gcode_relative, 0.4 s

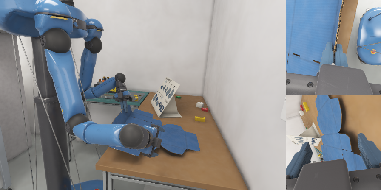R 529 -290 137, 39 78 -50, -23 -45 -87, 92. L 318 87 127, 24 -45 -86, -95 9 -31, 7. Base. Camera 512 -944 507, -8 96 -25, 100 9 3

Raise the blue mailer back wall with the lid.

T1 G91 G1 X16.4 Y18.8 Z-17.1 A0.8 B1.5 C2.2 S74.7
T2 G91 G1 X0.0 Y0.0 Z0.0 A0.0 B0.0 C0.0 S0.2
